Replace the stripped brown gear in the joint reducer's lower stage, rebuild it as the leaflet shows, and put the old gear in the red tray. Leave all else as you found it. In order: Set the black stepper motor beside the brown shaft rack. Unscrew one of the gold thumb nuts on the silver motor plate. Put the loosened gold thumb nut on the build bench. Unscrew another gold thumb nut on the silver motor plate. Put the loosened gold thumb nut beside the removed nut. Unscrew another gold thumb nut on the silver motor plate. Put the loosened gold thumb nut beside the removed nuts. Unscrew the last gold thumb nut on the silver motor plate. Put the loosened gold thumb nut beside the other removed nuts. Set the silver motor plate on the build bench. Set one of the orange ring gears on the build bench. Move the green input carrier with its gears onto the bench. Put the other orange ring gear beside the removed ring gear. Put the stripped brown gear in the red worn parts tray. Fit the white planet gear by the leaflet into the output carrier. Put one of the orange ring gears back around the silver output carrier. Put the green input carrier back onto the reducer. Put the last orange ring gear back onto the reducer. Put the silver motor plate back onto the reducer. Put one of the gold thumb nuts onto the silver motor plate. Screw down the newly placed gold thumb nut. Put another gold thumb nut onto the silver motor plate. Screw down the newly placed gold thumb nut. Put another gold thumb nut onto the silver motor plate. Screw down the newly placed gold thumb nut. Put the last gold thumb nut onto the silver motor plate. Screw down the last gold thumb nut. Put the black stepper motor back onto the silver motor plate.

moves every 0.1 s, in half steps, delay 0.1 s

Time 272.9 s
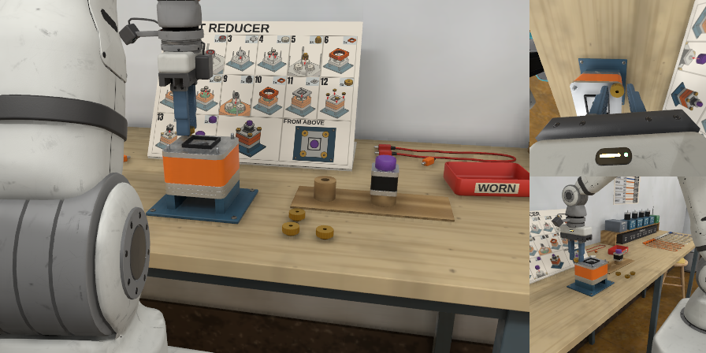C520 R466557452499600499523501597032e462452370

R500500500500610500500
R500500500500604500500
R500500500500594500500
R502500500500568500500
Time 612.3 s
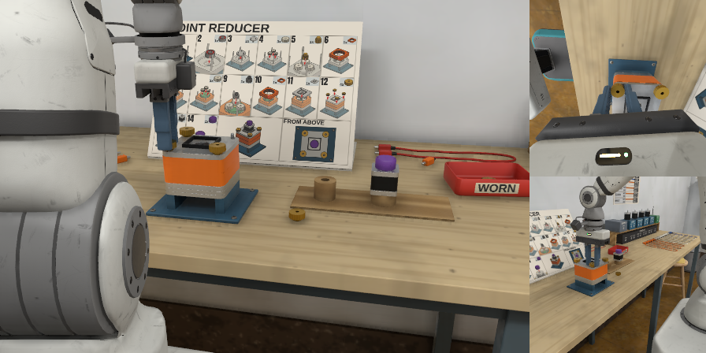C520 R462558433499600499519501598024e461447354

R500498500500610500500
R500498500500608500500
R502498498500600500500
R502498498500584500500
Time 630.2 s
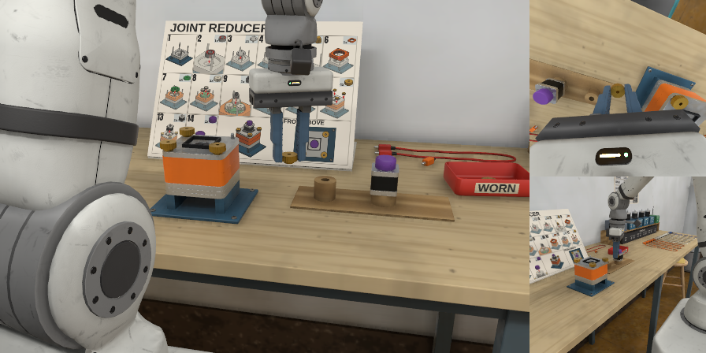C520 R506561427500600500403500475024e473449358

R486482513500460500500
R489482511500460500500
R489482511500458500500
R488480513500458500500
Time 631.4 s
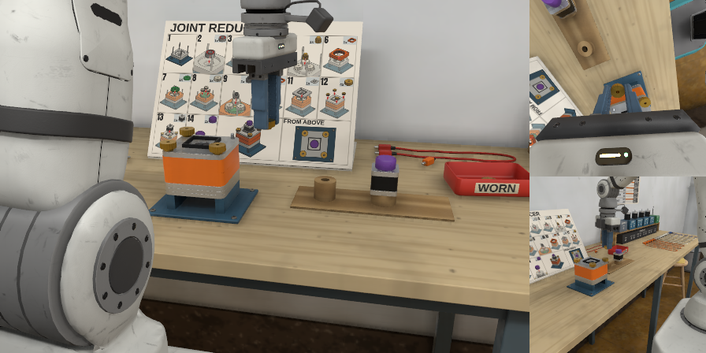C520 R498551434501600500454500411024e470448357

R486494514500460500500
R486494514500460500500
R484496512500460500500
R484496512500458500500
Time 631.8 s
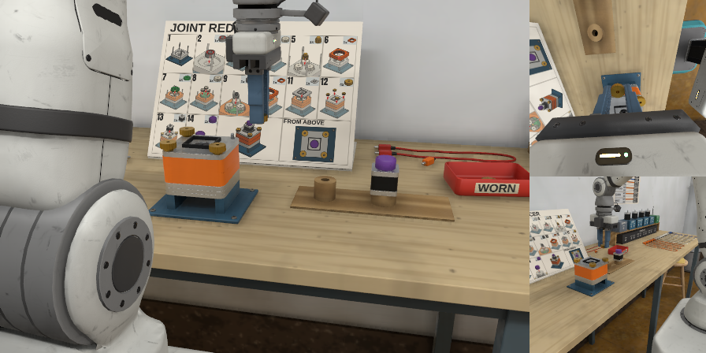C520 R495549437501600500481500402024e469449358

R486498513502458500500
R488498513502460502500
R486500513500460502500
R486502513500460500500
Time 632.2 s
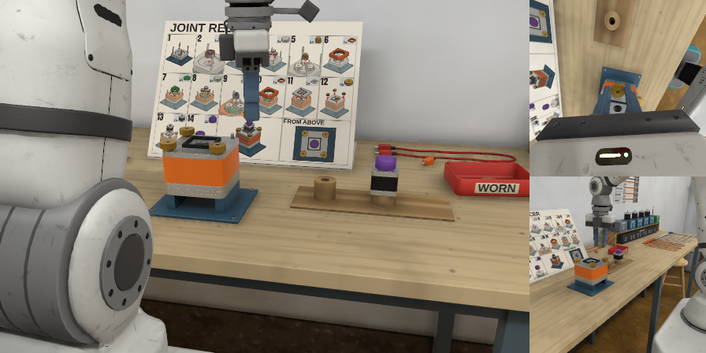C520 R493549440500600501511501401024e469449359

R486504513500458500500
R486502513500458500500
R484502512500460500500
R484502512500460500500
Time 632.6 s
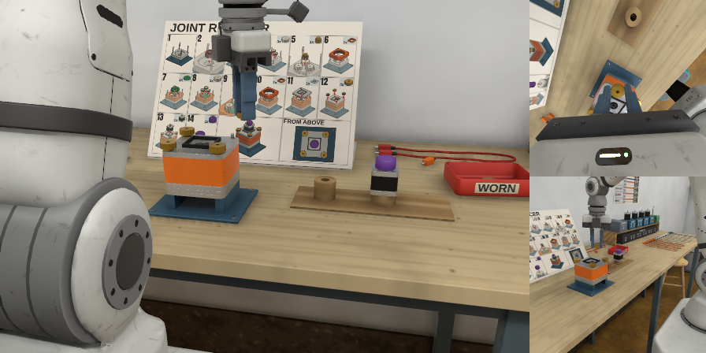C520 R490549442500600501539501408024e469450362

R486504513500460500500
R488504513500458500500
R486508513500458500500
R487510511502460500500
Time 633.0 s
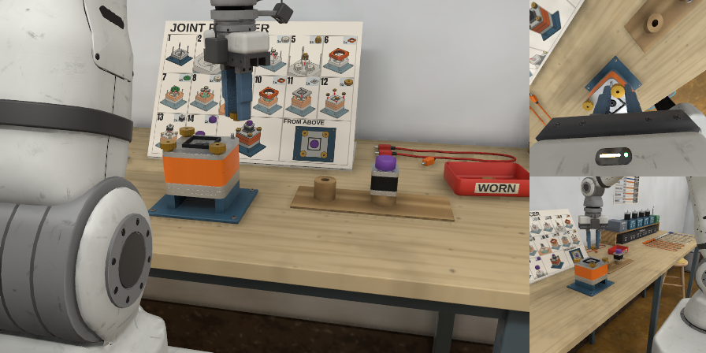C520 R487550445500600500564500423024e468450364

R491514507502464500500
R495518505500470500500
R498520502500476500500
R498518502500484500500
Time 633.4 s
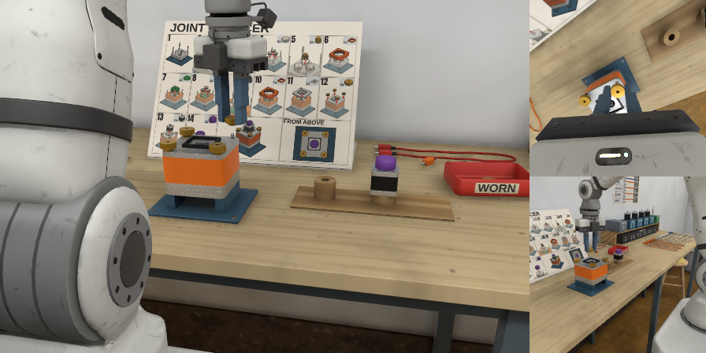C520 R485553447500600501581501442024e468451366

R500510500500492500500
R500502500
hold
hold
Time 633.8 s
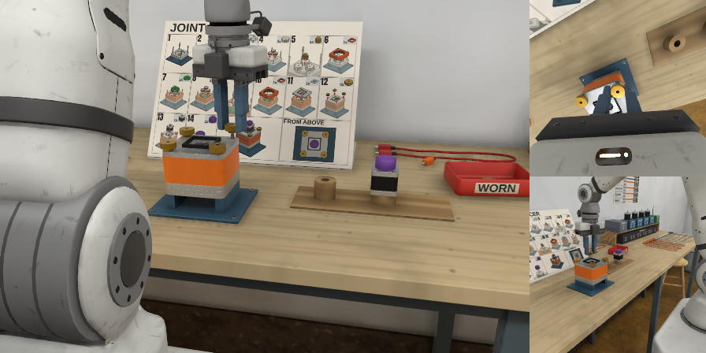C520 R485556447500600500586501449024e468451367

hold
hold
R502500500
R502500502
R502502502
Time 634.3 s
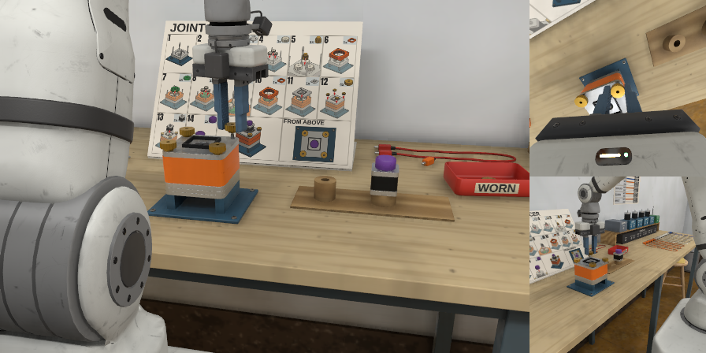C520 R485556447500600500586501448024e468451367

hold
R500502498
R500502498
R500502500
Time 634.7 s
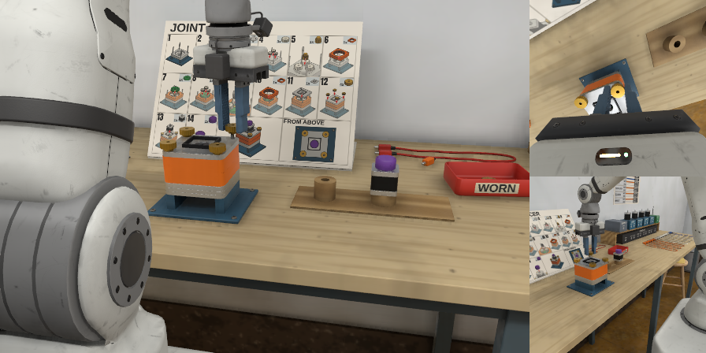C520 R485556447500600500586501448024e468452367

R500504500
hold
R500504500
R500504500
R500500500
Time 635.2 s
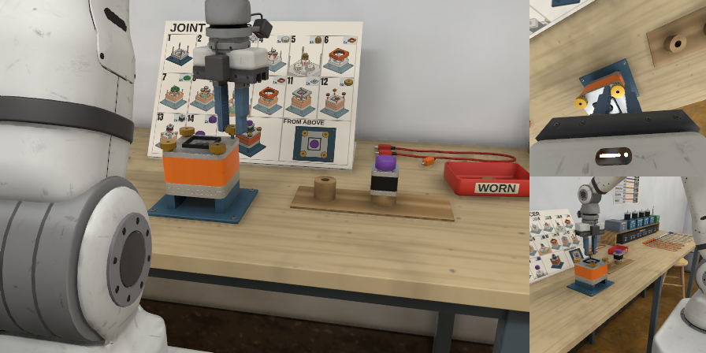C520 R485556447499600500586501448024e468452368

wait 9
R500500500
R502502500
hold
R502504500
hold
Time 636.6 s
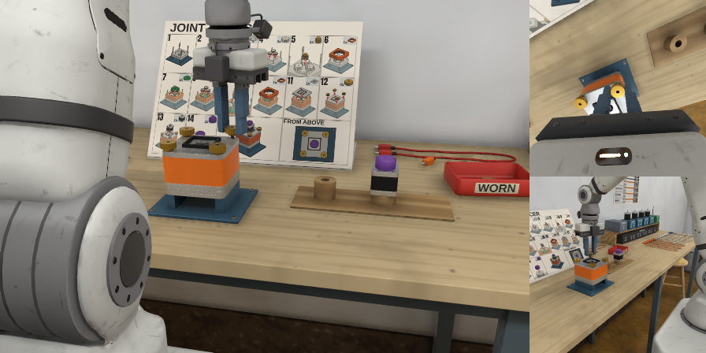C520 R485557447499600500586501448024e468452368

R502504500
hold
R502500500
R502500500500500500504
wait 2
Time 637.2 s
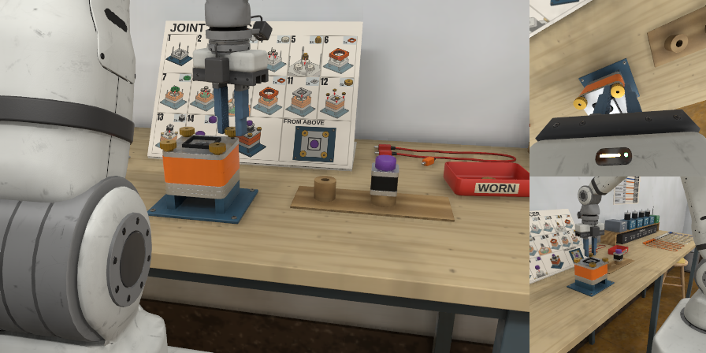C520 R485557447499600500586501448023e468452368

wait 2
R502500500500532500500
R502500500500566500500
R502500500500592500500
R502500500500604498500
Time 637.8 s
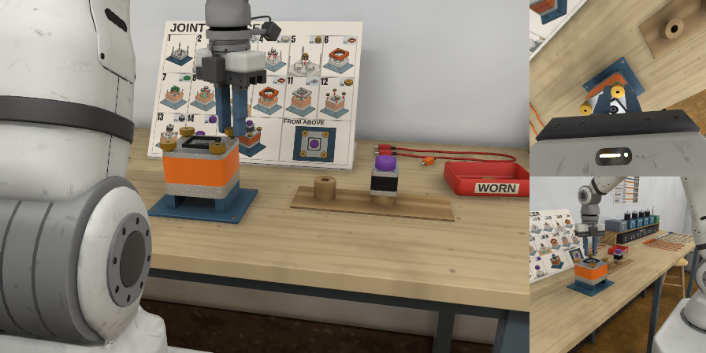C520 R485557447499600500567501426023e468452368

R502500500500610498500
R502500500500610500500
R502500500500610500500
R500500500500612500500
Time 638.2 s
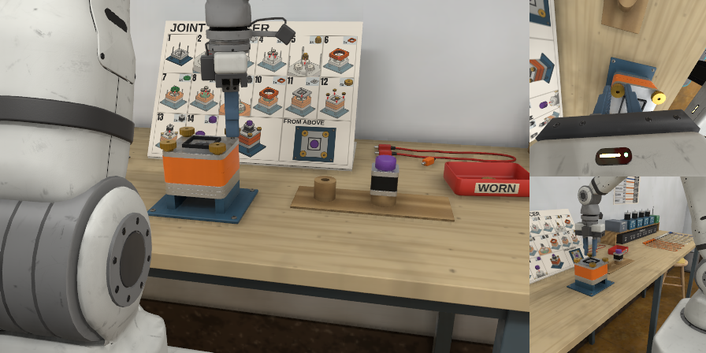C520 R485557447500600501498501400023e468452368

R502500500500612500500
R502500500500612500500
R502500500500610500500
R502502500500610500500
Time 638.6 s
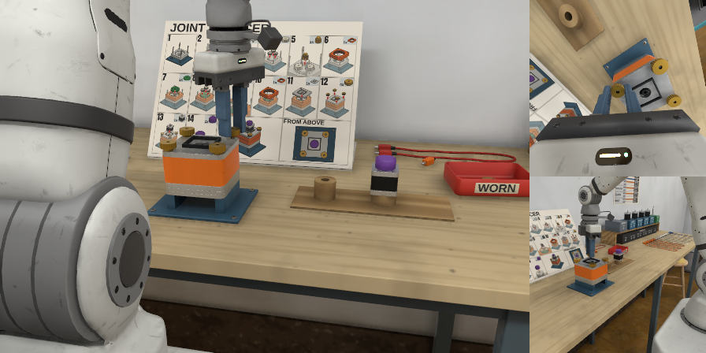C520 R485557447500600501428501431023e468452368

R502502500500610500500
R502502500500610500500
R502502500500610500500
R502502500500610500500
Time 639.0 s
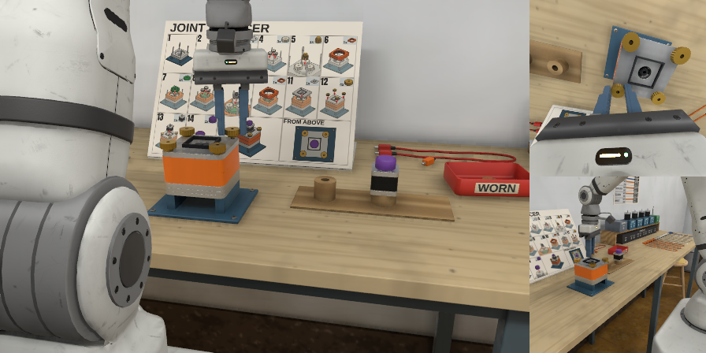C520 R485557447501600500400501501023e468452368

R502502500500610500500
R502502500500610500500
R502502500500612500500
R502502500500612500500
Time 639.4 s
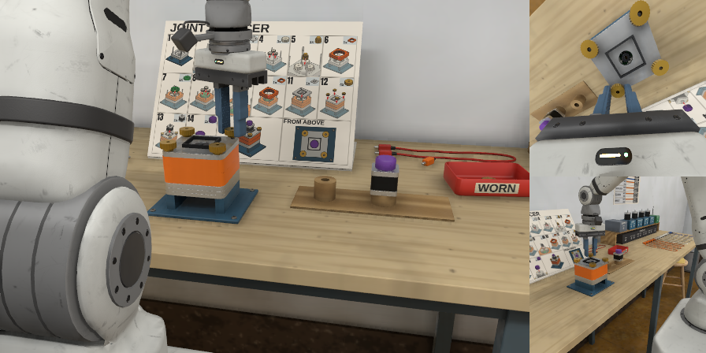C520 R485557448501600500429501571023e468452368

R502502500500610500500
R502502500500610500500
R502502500500610500500
R502502500500610500500
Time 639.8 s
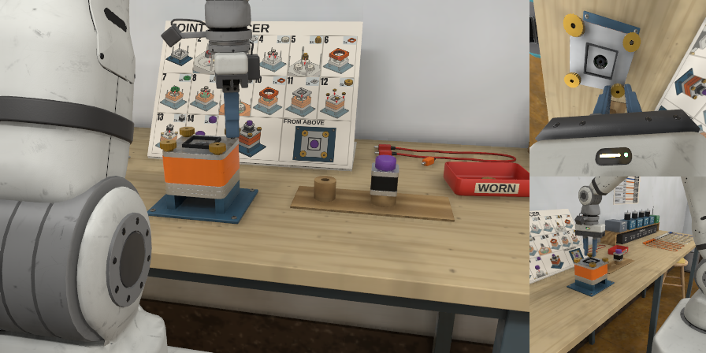C520 R485557448500600499500501600023e468452368

R502500500500610500500
R502500500500610500500
R502500500500610500500
R502500500500608500500
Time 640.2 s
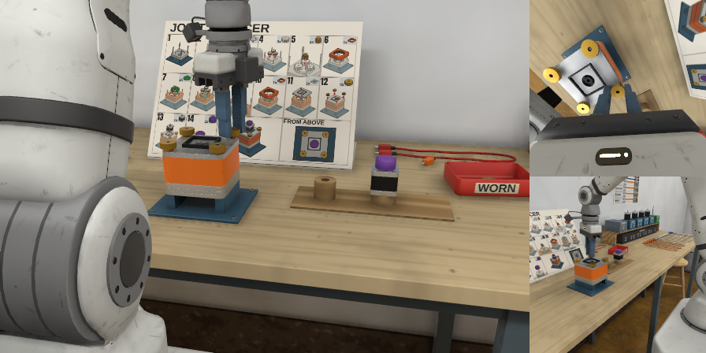C520 R485557447499600499570501572023e468452368

R502500500500600498500
R502500500500584498500
R502500500500552500500
hold
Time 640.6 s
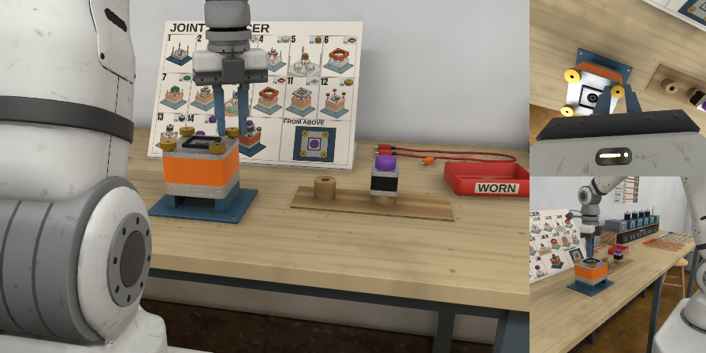C520 R485557447499600500599501515023e468452368

hold
hold
R502502500500500500515
R502502500500500500509
hold
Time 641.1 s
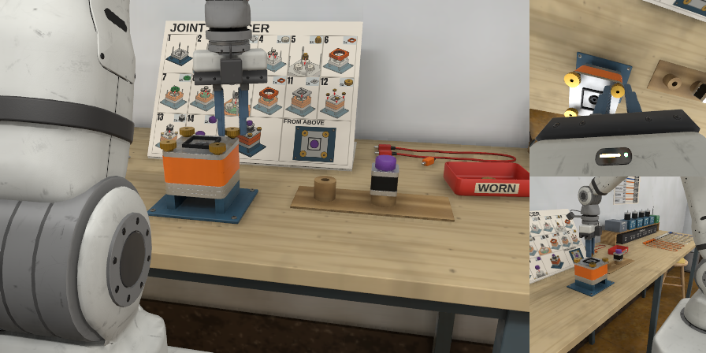C520 R485557447499600500599501510023e468452368

hold
R498500500500482498500
R498500500500452500500
R500500500500422500500
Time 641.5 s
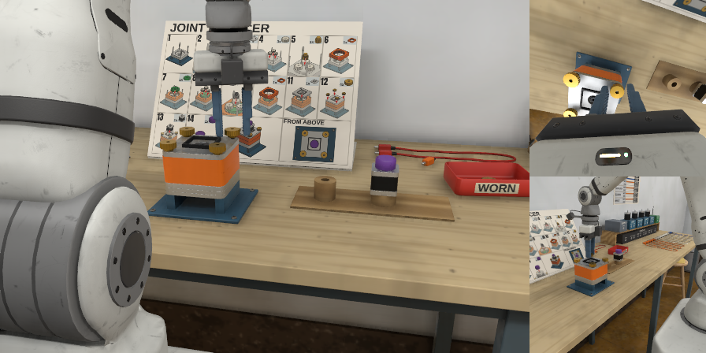C520 R485558447499600500599501514032e468452368

R502498500500402500500
R500498500500392500500
R500500500500390500500
R500500500500390500500
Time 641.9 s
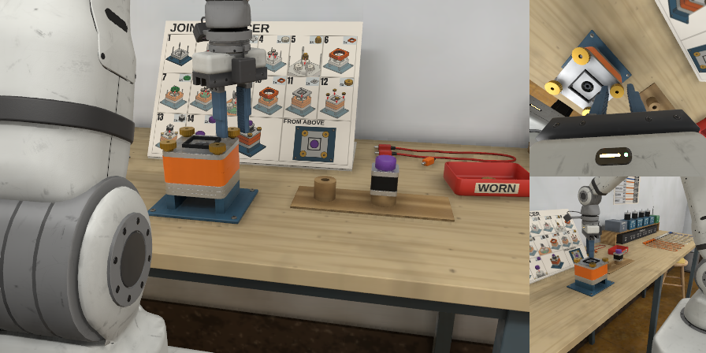C520 R485558448500600499571501570032e468452368

R500500500500390500500
R500498500500390500500
R500500500500390500500
R500500500500390500500
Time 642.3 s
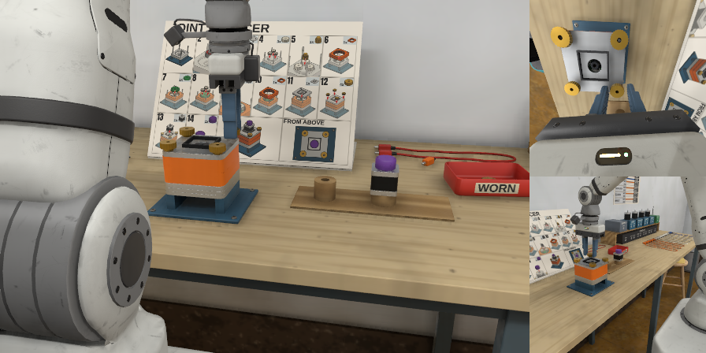C520 R485558448500600499501501600032e468452368

R500500500500390500500
R500500500500390500500
R500498500500390500500
R500498500498390500500
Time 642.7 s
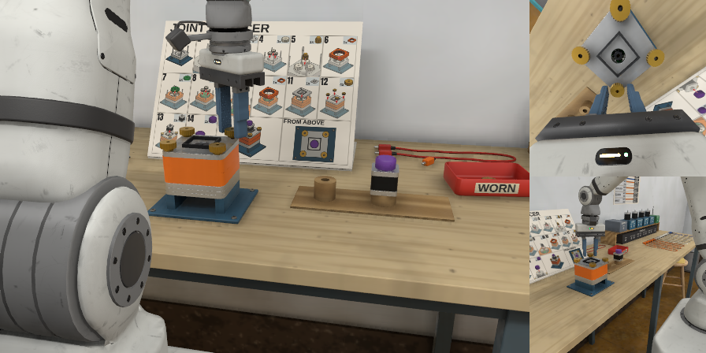C520 R485558448501600500431500572032e468452368

R500498500498390500500
R500500500500390500500
R500500498500390500500
R500498498500390500500
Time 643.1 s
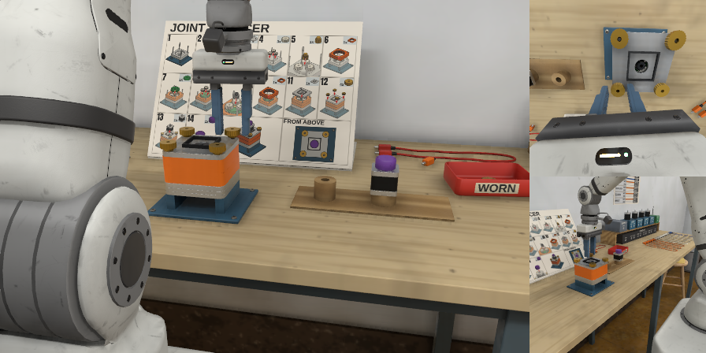C520 R485557448501600500400501503032e468452368

R500498500500390500500
R500500500500390500500
R500500500500390500500
R500500500500390500500
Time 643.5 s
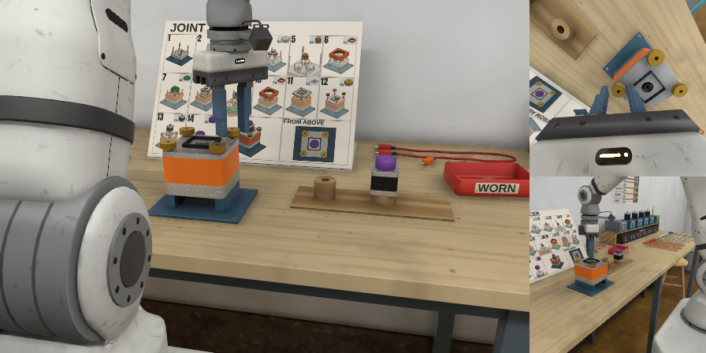C520 R485557447501600500427501432032e468452368

R500500500500390500500
R500500500500390500500
R500500500500390500500
R500498500500390500500
